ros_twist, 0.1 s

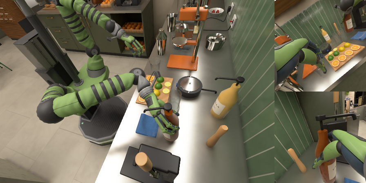R 831 -283 192, 77 -7 -63, 11 -97 23, 65, tips 16 1 149, 23 78 144, 6 85 144. L 508 150 172, 41 -11 -91, -87 24 -42, 37, tips 15 -15 147, 23 -67 143, 6 -67 144. Camera 828 -546 707, -30 56 -77, 94 32 -14

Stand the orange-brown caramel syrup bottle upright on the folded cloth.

right_twist: {linear: {x: -0.146, y: 0.025, z: -0.009}, angular: {x: -0.04, y: -0.02, z: 0.06}}
right_gripper: {position: 0.048}
right_thumb: {thumb_x: 0.000, thumb_y: 0.000, thumb_z: 0.000}
right_index: {index_x: 0.000, index_y: 0.000, index_z: 0.000}
right_middle: {middle_x: 0.000, middle_y: 0.000, middle_z: 0.000}
left_twist: {linear: {x: 0.000, y: 0.000, z: 0.000}, angular: {x: 0.00, y: 0.00, z: 0.00}}
left_gripper: {position: 0.037}
left_thumb: {thumb_x: 0.000, thumb_y: 0.000, thumb_z: 0.000}
left_index: {index_x: 0.000, index_y: 0.000, index_z: 0.000}
left_middle: {middle_x: 0.000, middle_y: 0.000, middle_z: 0.000}
